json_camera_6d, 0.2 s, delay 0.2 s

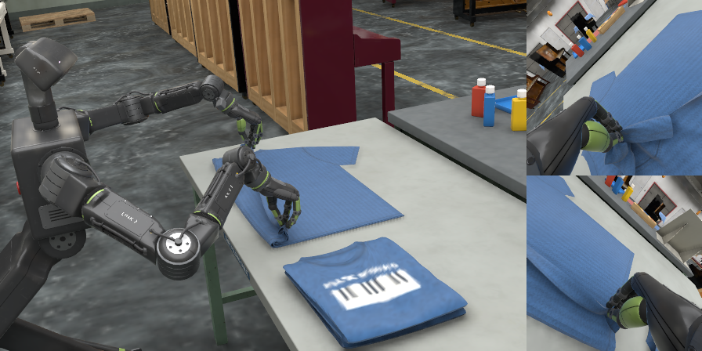R 55 117 1690, 10 92 39, 94 -21 26, 0, tips 12 39 125, 21 51 126, 2 52 126, -13 47 121, -27 49 109. L -38 -100 2099, 8 92 39, -99 13 -9, 0, tips 16 -38 125, 21 -52 126, 5 -51 125, -12 -47 122, -27 -49 110. Base. Camera 1611, -9 -92 -39
{"right": {"position": [0.055, 0.117, 1.690], "rotation": [-0.321, -0.342, 0.883, 0.942, -0.209, 0.261], "gripper": 0.000, "thumb": [0.012, 0.039, 0.125], "index": [0.021, 0.051, 0.126], "middle": [0.002, 0.052, 0.126], "ring": [-0.013, 0.047, 0.121], "little": [-0.027, 0.049, 0.109]}, "left": {"position": [-0.038, -0.100, 2.099], "rotation": [0.133, 0.376, -0.917, -0.988, 0.129, -0.090], "gripper": 0.000, "thumb": [0.016, -0.038, 0.125], "index": [0.021, -0.052, 0.126], "middle": [0.005, -0.051, 0.125], "ring": [-0.012, -0.047, 0.122], "little": [-0.027, -0.049, 0.110]}, "base": [0.000, 0.000, 0.000]}

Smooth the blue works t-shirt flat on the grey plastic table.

{"right": {"position": [0.059, 0.126, 1.694], "rotation": [-0.329, -0.345, 0.879, 0.939, -0.216, 0.267], "gripper": 0.001, "thumb": [0.020, 0.074, 0.106], "index": [0.019, 0.030, 0.116], "middle": [0.005, 0.042, 0.120], "ring": [-0.012, 0.047, 0.121], "little": [-0.027, 0.049, 0.109]}, "left": {"position": [-0.013, -0.068, 2.121], "rotation": [-0.018, 0.389, -0.921, -0.996, 0.073, 0.051], "gripper": 0.000, "thumb": [0.020, -0.076, 0.106], "index": [0.018, -0.030, 0.116], "middle": [0.005, -0.042, 0.120], "ring": [-0.012, -0.048, 0.122], "little": [-0.027, -0.050, 0.110]}, "base": [0.000, 0.000, 0.000]}
